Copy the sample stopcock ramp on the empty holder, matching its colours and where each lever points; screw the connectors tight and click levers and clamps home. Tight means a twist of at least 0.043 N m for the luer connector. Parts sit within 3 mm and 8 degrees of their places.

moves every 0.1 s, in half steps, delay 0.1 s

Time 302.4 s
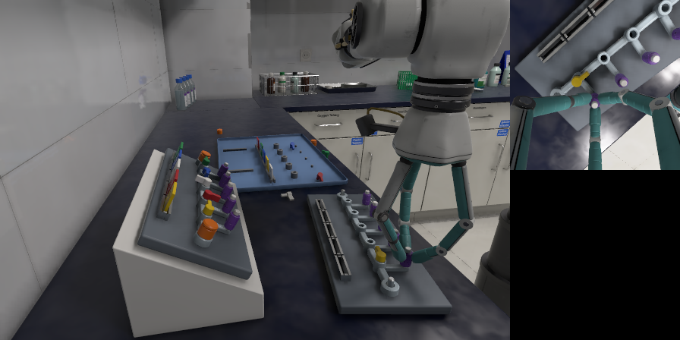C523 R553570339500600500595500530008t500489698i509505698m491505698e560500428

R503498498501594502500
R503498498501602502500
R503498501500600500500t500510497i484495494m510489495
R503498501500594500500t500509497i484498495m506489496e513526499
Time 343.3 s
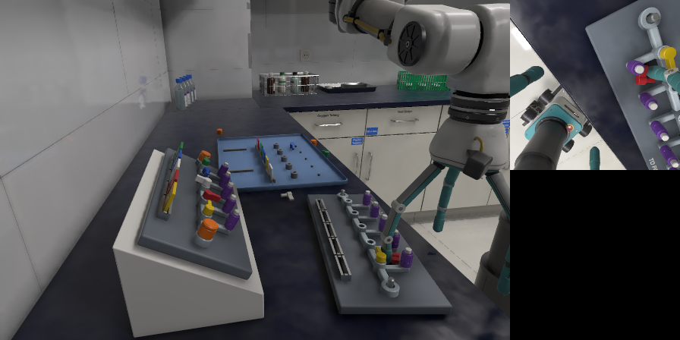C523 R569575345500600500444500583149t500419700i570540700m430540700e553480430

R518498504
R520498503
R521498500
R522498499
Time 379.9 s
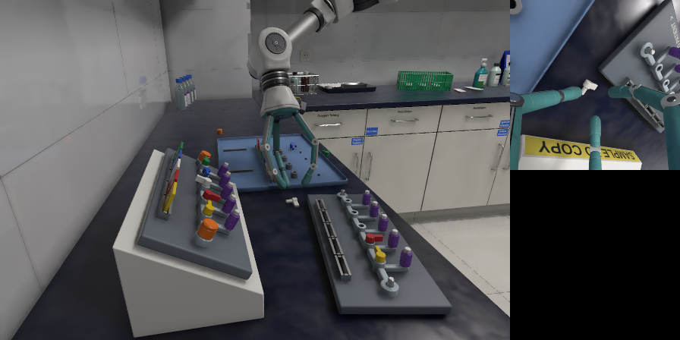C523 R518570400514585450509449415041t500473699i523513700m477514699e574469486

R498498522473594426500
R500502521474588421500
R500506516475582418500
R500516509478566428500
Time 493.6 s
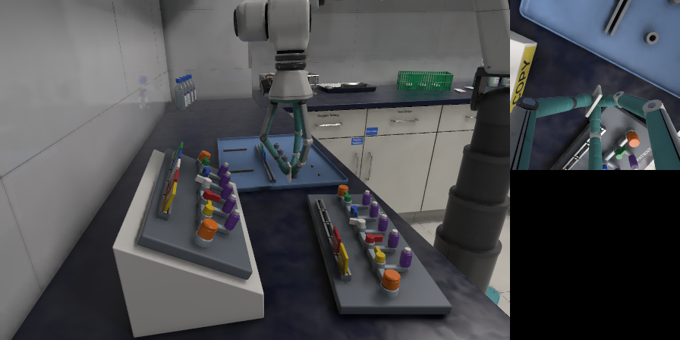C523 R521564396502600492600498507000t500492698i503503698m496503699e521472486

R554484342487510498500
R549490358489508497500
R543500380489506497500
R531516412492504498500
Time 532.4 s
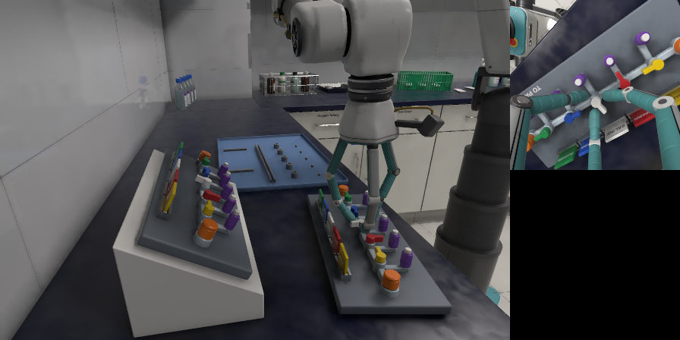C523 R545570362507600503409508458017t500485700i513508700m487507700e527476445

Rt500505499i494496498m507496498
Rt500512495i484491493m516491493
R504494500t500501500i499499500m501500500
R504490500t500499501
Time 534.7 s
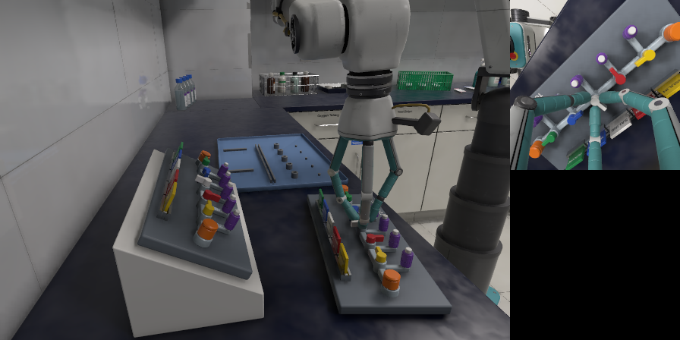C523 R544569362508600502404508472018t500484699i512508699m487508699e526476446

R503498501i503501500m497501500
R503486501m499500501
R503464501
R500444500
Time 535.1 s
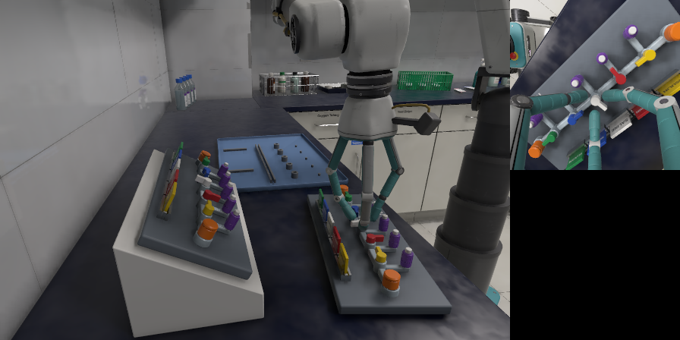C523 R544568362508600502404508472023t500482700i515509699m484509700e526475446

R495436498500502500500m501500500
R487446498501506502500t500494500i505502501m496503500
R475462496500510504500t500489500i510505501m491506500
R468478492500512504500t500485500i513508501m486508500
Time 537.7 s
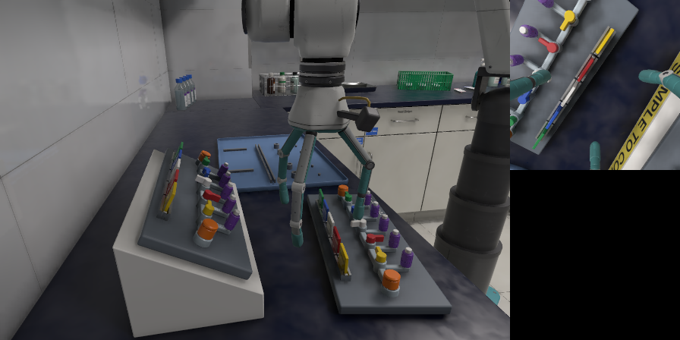C523 R523566357500600500400500494129t500429700i561535700m439536700e526474444

R503524501
hold
R503506501
hold
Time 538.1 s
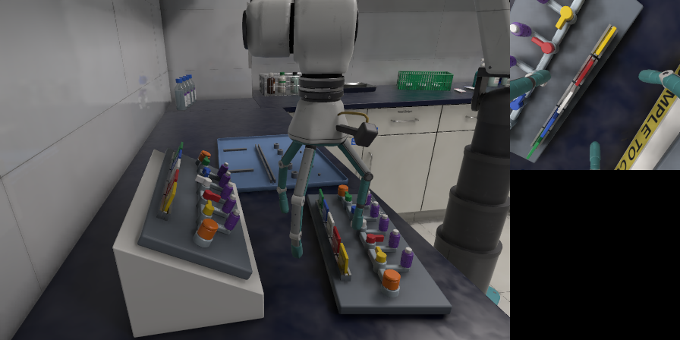C523 R523570357500600500400500494129t500429700i561535700m439536700e527475444

R503500505
R503498505
R502498508
hold
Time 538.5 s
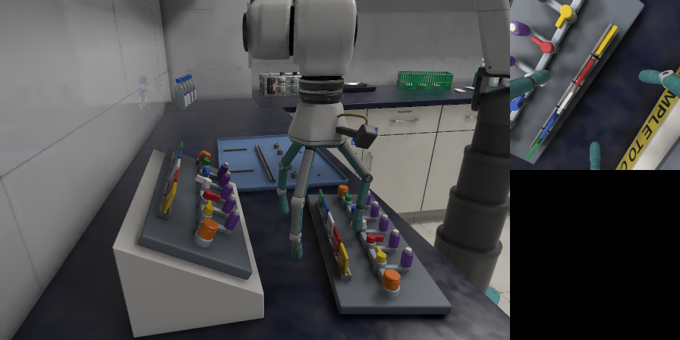C523 R523571358500600500400500494129t500429700i561535700m439536700e526475444

R502498508
hold
hold
hold
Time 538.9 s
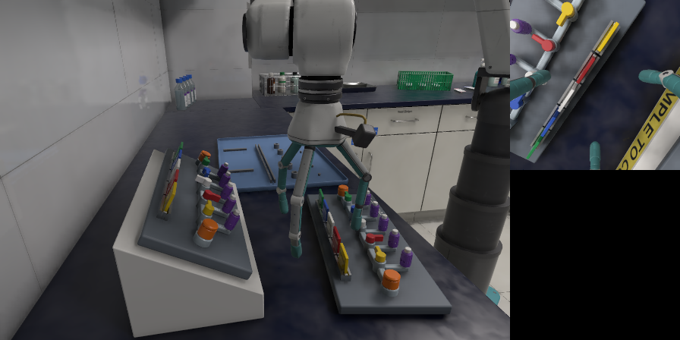C523 R523571358500600500400500495129t500429700i561535700m439536700e526475445

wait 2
R502496503
hold
Rt500500499
hold
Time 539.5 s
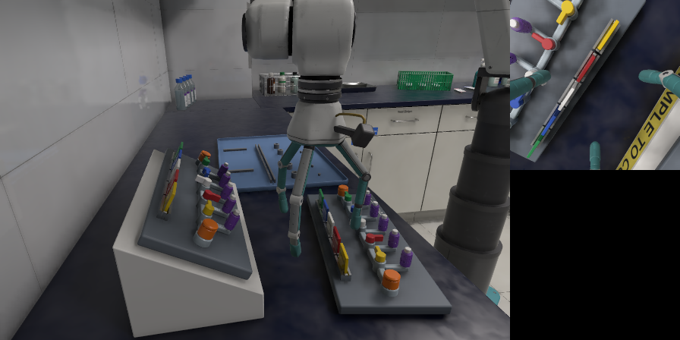C523 R523570359500600500400500495129t500429700i561535700m439536700e526475446

R502498499
Rt500500501
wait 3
R504496495
R504490491
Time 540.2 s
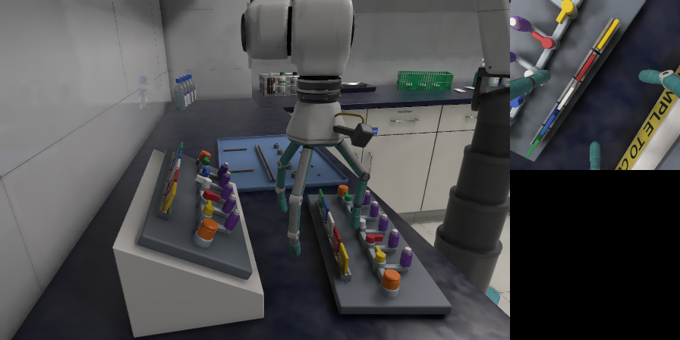C523 R523570359500600500400500494129t500429700i561535700m439536700e526475445

R504468491
R503442494
R506418499500492500500
R515404506500480500500
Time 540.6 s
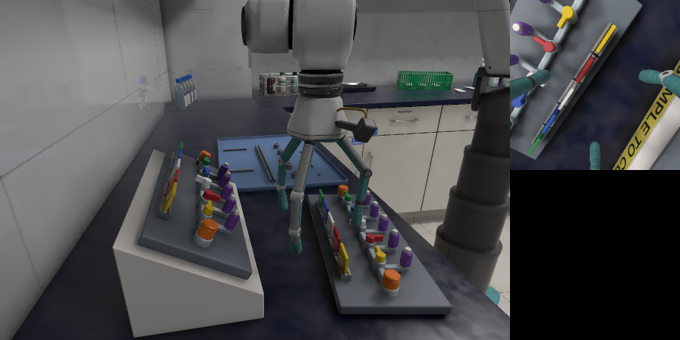C523 R523566358500600500400500494129t500429700i561535700m439536700e526472445

R531394510500454500500
R545386519500430500500
R556384522500412500500
R559386524502406499500
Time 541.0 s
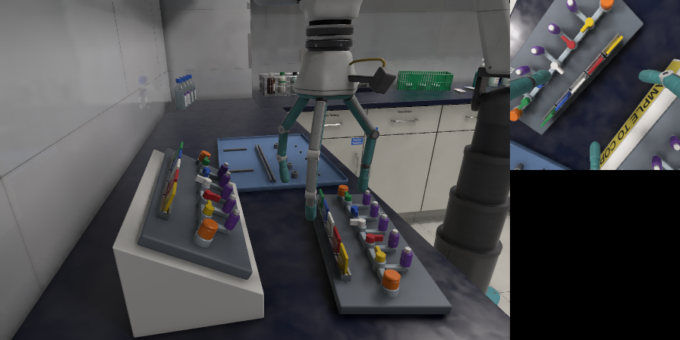C523 R527550359500600499405500470129t500429700i561536700m439536700e524464449

R553402521503416501500
R542422518503432501500
R529450511502458499500
hold
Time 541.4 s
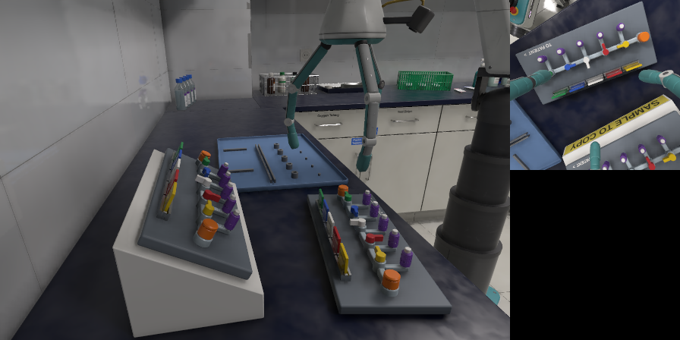C523 R534535362500600500426499433129t500429700i561536700m439536700e524458451

hold
R504496500500496500500
hold
hold
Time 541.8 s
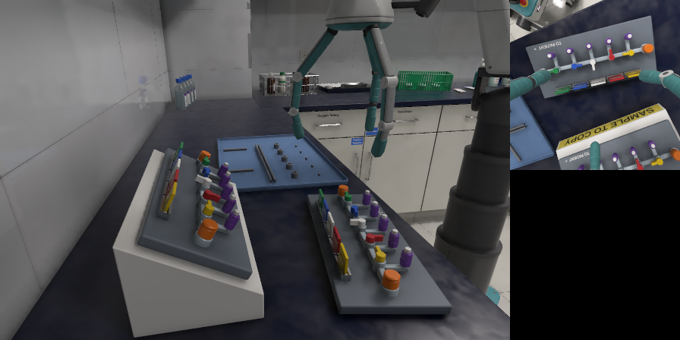C523 R535533363500600500431500428129t500429700i561536700m439536700e524458451

hold
hold
R503498501
hold
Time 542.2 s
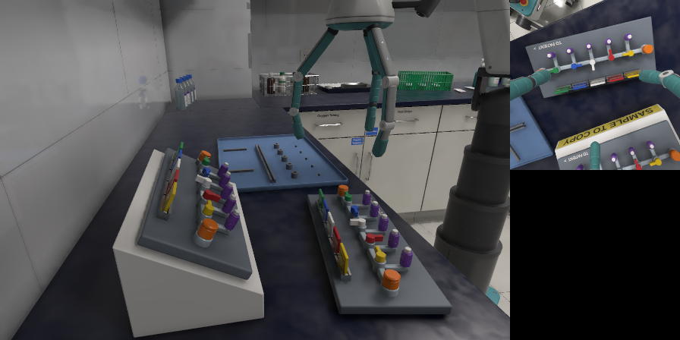C523 R535533363500600499431500428129t500429700i561536700m439536700e524458451

hold
hold
hold
hold
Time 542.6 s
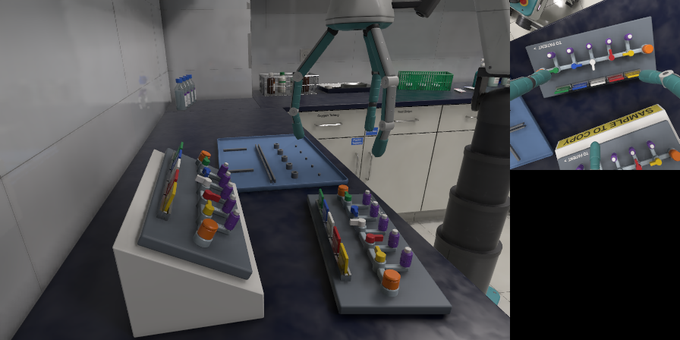C523 R535533363500600500431500428129t500429700i561536700m439536700e524458451

done
